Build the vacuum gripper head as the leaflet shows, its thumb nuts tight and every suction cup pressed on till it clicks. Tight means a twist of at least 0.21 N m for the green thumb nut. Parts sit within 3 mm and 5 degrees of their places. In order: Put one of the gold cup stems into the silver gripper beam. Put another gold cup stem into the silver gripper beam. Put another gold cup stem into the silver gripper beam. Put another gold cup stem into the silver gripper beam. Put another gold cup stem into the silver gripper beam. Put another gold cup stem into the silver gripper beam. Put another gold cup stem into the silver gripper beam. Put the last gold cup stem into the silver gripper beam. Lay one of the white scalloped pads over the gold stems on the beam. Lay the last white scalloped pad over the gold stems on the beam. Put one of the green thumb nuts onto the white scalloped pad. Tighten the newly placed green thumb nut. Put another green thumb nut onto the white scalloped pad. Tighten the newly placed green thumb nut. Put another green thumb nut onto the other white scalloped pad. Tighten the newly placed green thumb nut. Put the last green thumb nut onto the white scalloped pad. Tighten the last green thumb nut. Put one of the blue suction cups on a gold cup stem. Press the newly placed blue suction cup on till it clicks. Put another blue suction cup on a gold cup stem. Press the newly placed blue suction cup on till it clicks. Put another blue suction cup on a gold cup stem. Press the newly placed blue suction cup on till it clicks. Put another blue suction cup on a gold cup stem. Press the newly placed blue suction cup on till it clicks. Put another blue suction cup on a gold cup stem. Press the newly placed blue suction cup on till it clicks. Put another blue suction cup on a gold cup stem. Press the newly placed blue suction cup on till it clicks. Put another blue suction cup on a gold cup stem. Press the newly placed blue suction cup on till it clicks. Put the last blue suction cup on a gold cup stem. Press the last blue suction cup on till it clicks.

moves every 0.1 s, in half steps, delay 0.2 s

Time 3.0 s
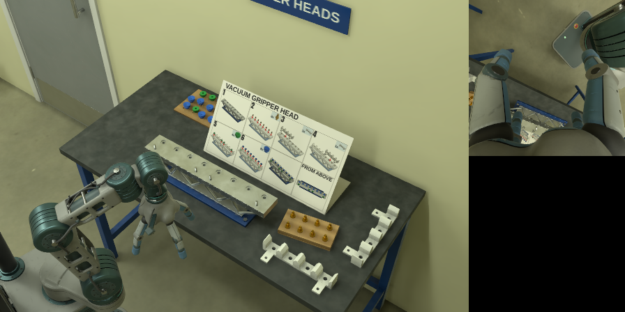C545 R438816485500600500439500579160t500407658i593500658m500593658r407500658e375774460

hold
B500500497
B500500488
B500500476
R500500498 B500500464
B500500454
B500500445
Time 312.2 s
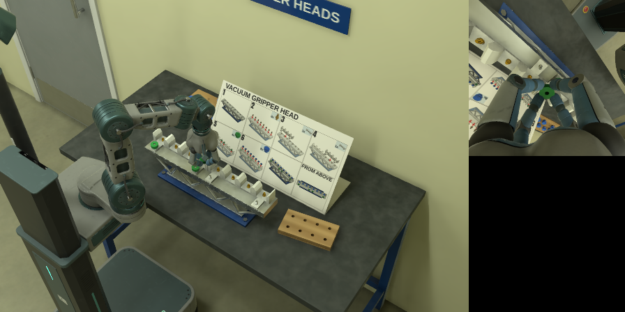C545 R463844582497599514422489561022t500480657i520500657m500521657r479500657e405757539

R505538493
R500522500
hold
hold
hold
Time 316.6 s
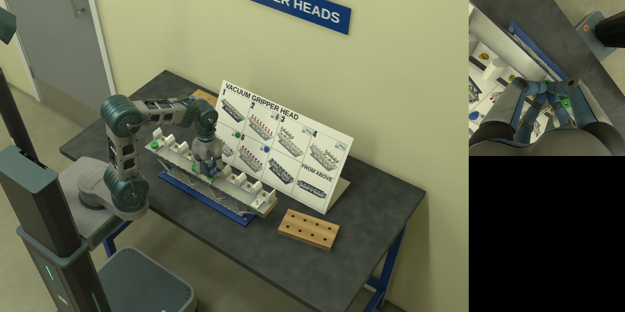C545 R466853579500600500421501561004t500488656i512500656m500511656r489500656e410757544

R500510500t500499501i501500500m500499500r501500500
R500510500500514500500t500504498i494500496m500493496r507500496
R502508498500538500500
R502508498500564500500m500493496
R502508498500590500500t500504498i492500497m500491496r508500496
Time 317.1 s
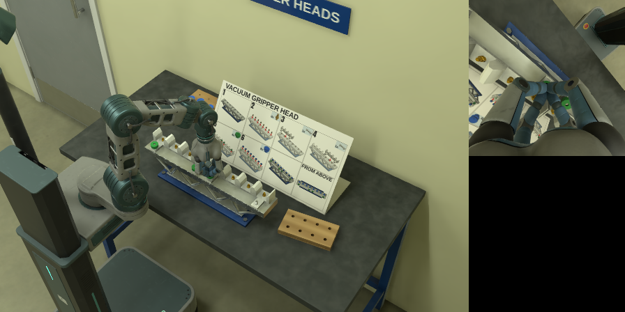C545 R466854579501600500425501566003t500489656i511500655m500511656r489500656e411757544

R502508498500604500500t500505498i491500496m500490496r509500496
R502508498500610500500m500489495r510500495
R502508498500612500500m500490495e504502499
R502508498500612500500t500504498i492500496r509500496
R502508498500610500500i493500496m500492496r508500496
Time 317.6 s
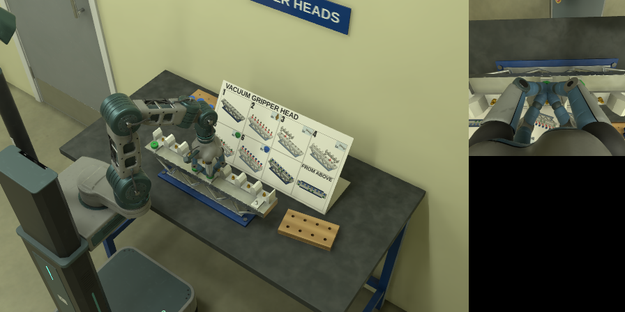C545 R466854579501600500489500599002t500489656i511500656m500511656r490500656e410757545

R502508498500610502500t500503499i494500497m500493497r507500497
R500508498500612500500r506500497
R500508498500612500500i495500497m500494497
R500508498500610500500t500502499i495500498r505500498
R500508498502610500500i496500498m500495498
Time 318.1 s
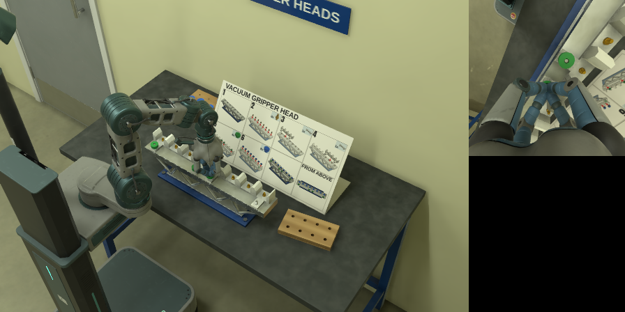C545 R466854579501600500583500555002t500489656i511500656m500510656r490500656e410757546

R500508498500610500500t500501499r504500498
R500508498500610500500m500496498
R500508498500612500500e504500503
R501508496500612500500t500503499i495500498m500495498r505500498
R501508496502610500500i494500497m500493497r507500497
